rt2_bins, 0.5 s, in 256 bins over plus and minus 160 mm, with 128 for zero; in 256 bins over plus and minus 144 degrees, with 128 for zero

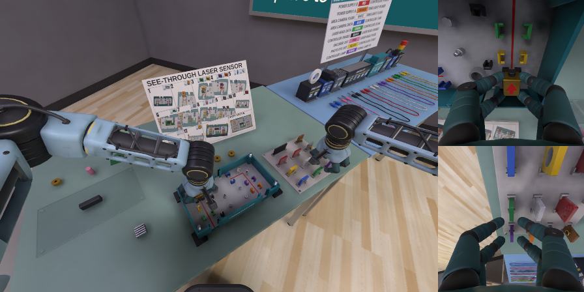R 500 -374 70, 17 -29 -94, 87 50 0, 20, tips 19 -18 131, 19 18 131, -19 18 131, -19 -18 131. L 406 70 35, 18 12 -98, -52 86 1, 20, tips 18 19 129, 19 -17 130, -19 -17 130, -19 18 129. Base. Head 0 47. Camera 134 -1 548, 68 0 -73, 0 -100 0

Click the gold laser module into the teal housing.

0 129 130 111 128 128 128 247 128 134 128 128 120 128 128 120 128 128 136 128 127 128 134 128 128 128 198 128 144 134 128 104 140 128 103 140 128 155 142 128 128 128 128 128
